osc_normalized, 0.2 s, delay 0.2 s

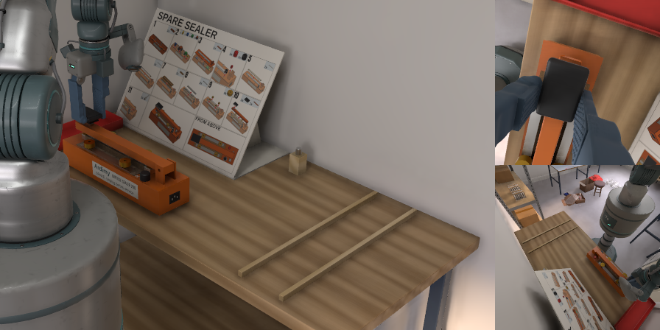R 414 432 127, 0 0 -100, 99 13 0, 39. Base. Camera -418 -1043 895, 58 67 -47, 77 -64 4

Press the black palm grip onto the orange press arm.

[0.001, -0.001, -0.017, 0.000, 0.000, 0.000, 0.35, 0.000, 0.000, 0.000]
